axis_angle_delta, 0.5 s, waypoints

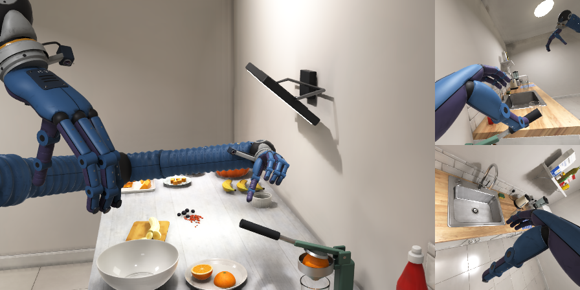R 623 111 580, 0 0 -100, 100 0 0, 116, tips 15 -27 139, 23 111 142, 6 111 142, -11 111 137. L 511 772 366, 25 -82 -51, -68 22 -70, 93, tips 15 13 141, 23 -95 142, 6 -95 142, -10 -96 138. Camera 1090 -230 768, -56 79 -24, 82 58 -1

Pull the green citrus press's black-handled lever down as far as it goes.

right position: 0.0 0.0 0.0; rotation: 0.62 -0.78 -0.08 0.1
left position: 0.1 0.3 1.3; rotation: -0.96 0.04 -0.29 0.2; gripper: 9.4; thumb: 0.0 0.0 0.0; index: 0.0 0.0 0.0; middle: 0.0 0.0 0.0; ring: 0.0 0.0 0.0
